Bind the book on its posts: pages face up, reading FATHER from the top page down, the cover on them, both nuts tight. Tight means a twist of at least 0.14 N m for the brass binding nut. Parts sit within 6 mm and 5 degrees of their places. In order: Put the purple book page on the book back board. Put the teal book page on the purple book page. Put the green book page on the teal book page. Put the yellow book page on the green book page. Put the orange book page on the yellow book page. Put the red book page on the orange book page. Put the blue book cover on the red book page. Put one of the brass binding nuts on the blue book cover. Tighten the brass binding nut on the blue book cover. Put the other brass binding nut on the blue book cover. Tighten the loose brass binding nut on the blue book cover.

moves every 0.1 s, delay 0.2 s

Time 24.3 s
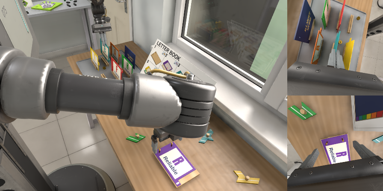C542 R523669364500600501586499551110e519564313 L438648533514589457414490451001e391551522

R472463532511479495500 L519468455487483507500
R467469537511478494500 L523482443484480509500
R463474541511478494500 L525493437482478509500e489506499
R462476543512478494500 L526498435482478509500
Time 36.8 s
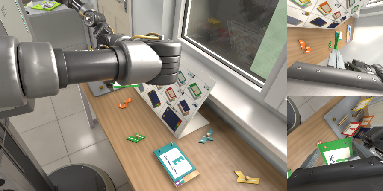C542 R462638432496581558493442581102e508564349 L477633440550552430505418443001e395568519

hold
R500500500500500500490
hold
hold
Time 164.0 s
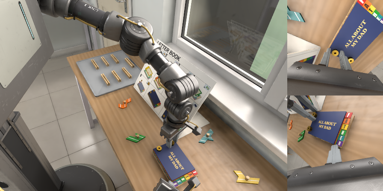C542 R523681329506572569583535457000e474594254 L529676369499600500435500424029e492577407

L500500500500443500500
L500500501500443500500
L500500500500443500500
L500500501500442500500
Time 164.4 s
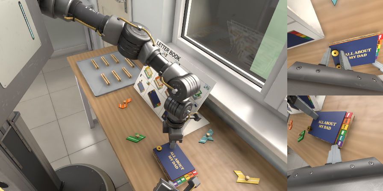C542 R523681329506572569583535457000e474594254 L529676368499600500509500400029e491581408

L500500500500442500500
L499500500501443500500
L500500500501443500500
L500500500500444500500
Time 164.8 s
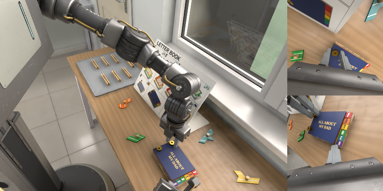C542 R523681329506572569583535457000e474594254 L528676369499600500578501438029e489584408

L500500500500443500500
L500500500500443500500
L500500500500442500500
L500499500500443500500
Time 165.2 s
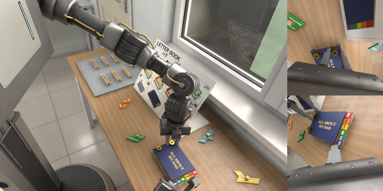C542 R523681329506572569583535457000e474594254 L528676369499600500599501513029e488587408

L500500500500443500500
L500500500500443500500
L500500500500443500500
L500500500500443500500
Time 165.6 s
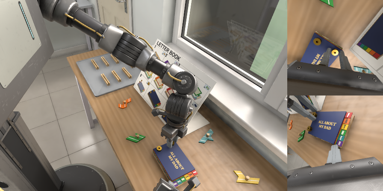C542 R523681329506572569583535457000e474594254 L529676368499600500560501580029e486590409

L500500500501442500500
L499500500501454500500
L500500500500477499500
hold
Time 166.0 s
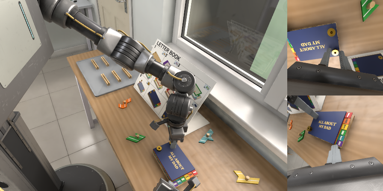C542 R523681329506572569583535457000e474594254 L529676368499600500484500599029e484594409

L500500501500499500500
hold
hold
L500500500500523500480
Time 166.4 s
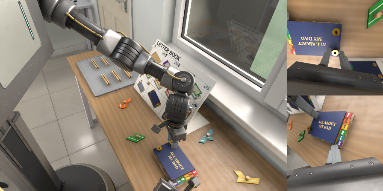C542 R523681329506572569583535457000e474594254 L528676369500600500472500596029e484595409

L500500500500545500500
L500500500500557500500e507489500
L500500500499557500500
L500500500500557500500
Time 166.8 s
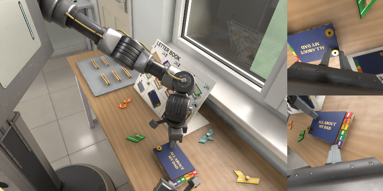C542 R523681329506572569583535457000e474594254 L528676368500600500511500599021e484594409

L500500500500557500500
L500500500500557500500
L500500500500557500500
L500500500500557500500
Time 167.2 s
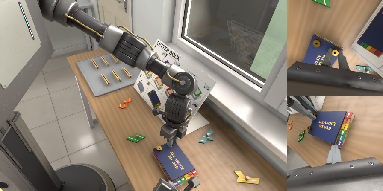C542 R523681329506572569583535457000e474594254 L528676368500600500580501560020e487590409

L500500500500557500500
L500500500499557500500
L500500500499555500500
L500500500500543500500
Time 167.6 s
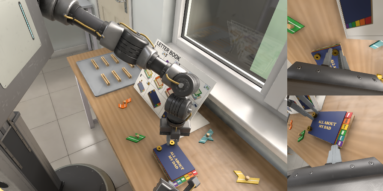C542 R523681329506572569583535457000e474594254 L528676368499600500599501485020e488587409

L500500500500529499500
L501500500500521499500
L501500500500519500500
L501500500500518500500
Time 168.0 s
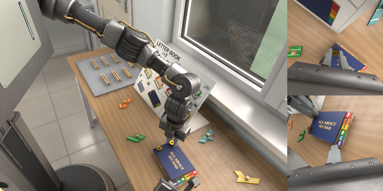C542 R523681329506572569583535457000e474594254 L528676368499600500577500436020e489585409

L500500500500518500500
L500500500500519500500
L500500500500519500500
L500500500500519500500
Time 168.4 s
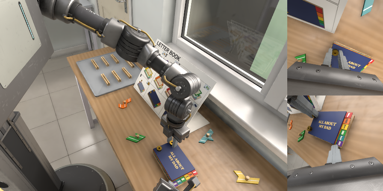C542 R523681329506572569583535457000e474594254 L528676368499600500557500418020e490584408

L500500500500519500500
L500500500499519500500
L500500500499521500500
L500500500499534499500
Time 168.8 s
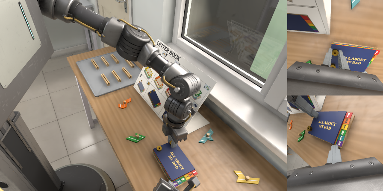C542 R523681329506572569583535457000e474594254 L528676369499600500533500406020e490583408

L500500500500547499500
L500500500500555500500
L500500500500555500500
L500500500500542500500
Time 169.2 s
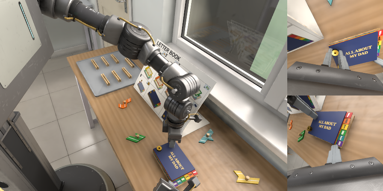C542 R523681329506572569583535457000e474594254 L528676369499600500482500402020e491581408

L500500500499528500500
L500500500499521500500
L500500500500519500500
L500500500500519500500
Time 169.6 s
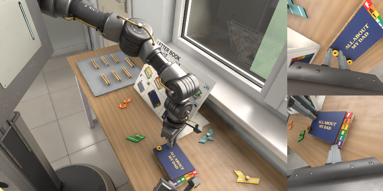C542 R523681329506572569583535457000e474594254 L528676369499600500434499425020e492578408

L500500500500521500500
L500500499500534500500
L500500499500547500500e502487496
L500500499499555500500
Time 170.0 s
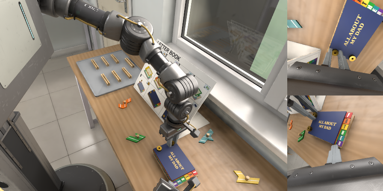C542 R523681329506572569583535457000e474594254 L528676369499600500414499448020e493576407

L500500499499553500500
L500500500500535500500
L500500500500514500500
hold
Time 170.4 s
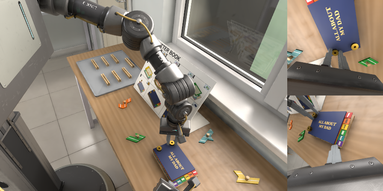C542 R523681329506572569583535457000e474594254 L529676369499600500401499517020e494571406

hold
L500500499500478500514
L500500499500456500509
L500500499500443500500
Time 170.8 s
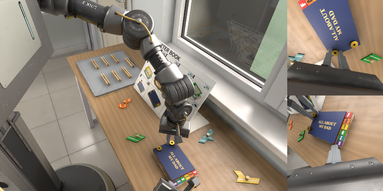C542 R523681329506572569583535457000e474594254 L529676369499600500402499520020e494570405

L500500500500442500500
L500500501500443500500
L500500501501443500500
L500500501501443500500
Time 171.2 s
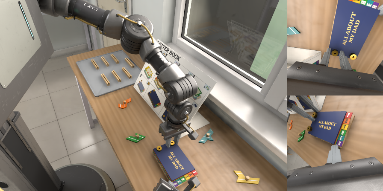C542 R523681329506572569583535457000e474594254 L529676368500600500415499447029e493575407

L500500500500442500500
L500500501500442500500
L499500501500443500500
L500500500501444500500
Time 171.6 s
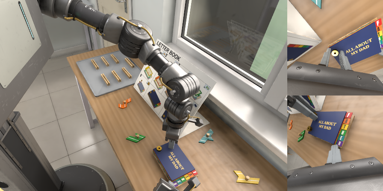C542 R523681329506572569583535457000e474594254 L529676368500600500480500402029e492579408

L500500500501443500500
L500500499500443500500
L500500500500443500500
L500500501500443500500
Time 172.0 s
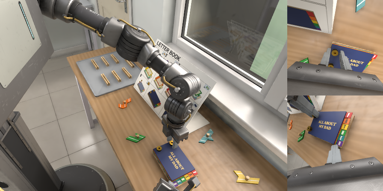C542 R523681329506572569583535457000e474594254 L529676368500600500556501417029e490583408

L500500500500442500500
L500500500500442500500
L500500500500443500500
L499501500501443500500
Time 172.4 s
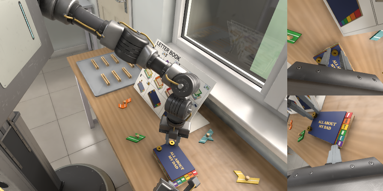C542 R523681329506572569583535457000e474594254 L529676369499600500598500483029e489586408

L500500500501443500500
L500500500500443500500
L500500501500442500500
L500500501500443500500
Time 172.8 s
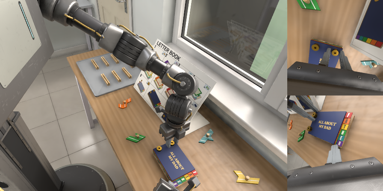C542 R523681329506572569583535457000e474594254 L528676368499600500581500559029e487589408

L500500500500443500500
L500500500500443500500
L499500500500447500500
L500500500500466500500
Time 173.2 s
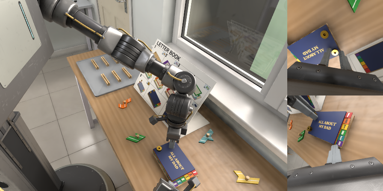C542 R523681329506572569583535457000e474594254 L529676369499600500514500599029e485592409

L500500500500486500500
hold
hold
L500500500500513500480
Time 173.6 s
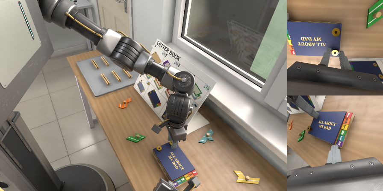C542 R523681329506572569583535457000e474594254 L528676369499600500473500596029e484595409

L500500500500525500500
L500500500500532500500
L500500500500532500500
L500500500500532500500
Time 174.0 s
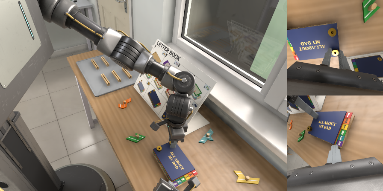C542 R523681329506572569583535457000e474594254 L528676368499600500495500600021e484594409

L500500500499532500500
L500500500499532500500
L500500500499532500500
L500500500500532500500
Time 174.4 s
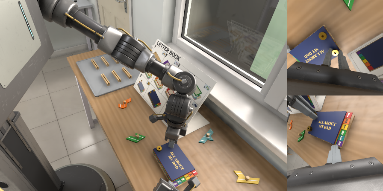C542 R523681329506572569583535457000e474594254 L528676368499600500539501592020e485592409

L500500501500532500500
L500500501499532500500e504494501
L500500501499532500500
L500500501500532500500
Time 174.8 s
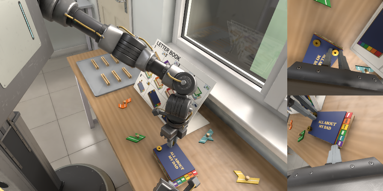C542 R523681329506572569583535457000e474594254 L528676368499600500576501565020e486590408

L500500501500530500500
L500500501500524500500
L500500501500516500500
L500500500500499500500
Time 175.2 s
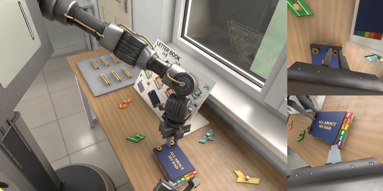C542 R523681329506572569583535457000e474594254 L528676368499600499596501528020e487588409

hold
L500500500
hold
hold
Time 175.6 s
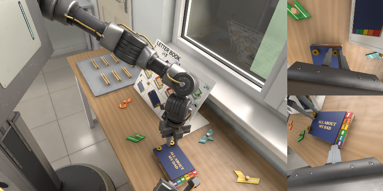C542 R523681329506572569583535457000e474594254 L528676368499600499597501525020e488588409

L500500500500511500500
L500500500500522500500
L500500500500528500500
L500500500500529500500
L500500500499529500500
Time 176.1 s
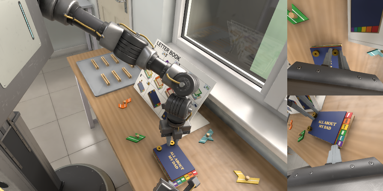C542 R523681329506572569583535457000e474594254 L528676368499600499599501512020e488588408

L500500500499528500516
L500500501500529500500
L500500500500528500500
L500500500500519500500
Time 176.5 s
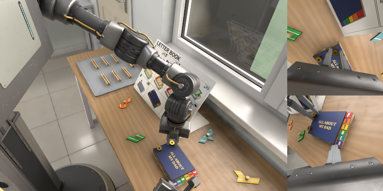C542 R523681329506572569583535457000e474594254 L528676368499600499596501472020e489586408

hold
hold
hold
hold
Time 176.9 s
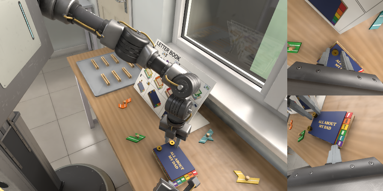C542 R523681329506572569583535457000e474594254 L528676368499600499586501448036e489585408

hold
R499498499 L500496500
R497494498 L500492500
R496484496 L500483501
R494474494 L499474500
R494463491 L500465500e509482515
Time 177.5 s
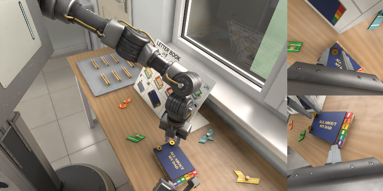C542 R522679329506572569583535457000e474593253 L529674368499600499586501448036e489585409

R494459490500500500540 L500460500e512474513
R496456490 L500459500e512470511
R496460491 L499461500e512467509
R497469493 L499470500e509472506
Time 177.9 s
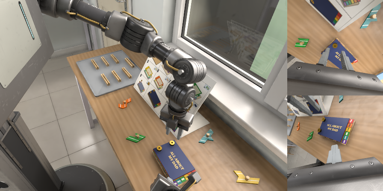C542 R520662325507572569583534456000e472584241 L529658368499600499586500448036e494575415

R498480496 L499480501e506480504
R499490498 L500491501
hold
L500500500
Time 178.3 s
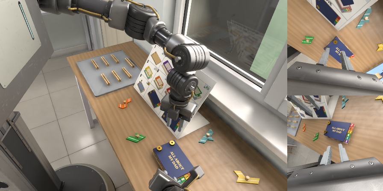C542 R519653322506572569583534456031e471579237 L528649368499600499586501448036e497567417

hold
hold
hold
hold
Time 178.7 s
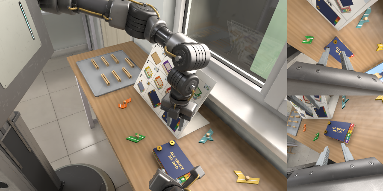C542 R519653322506572569583535456040e471579237 L528648368499600499586501448036e497567417

hold
hold
hold
hold
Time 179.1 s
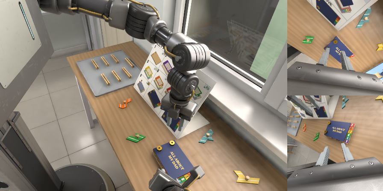C542 R519653322506572569583535456040e471579237 L528648368499600499586501448036e497567417

done
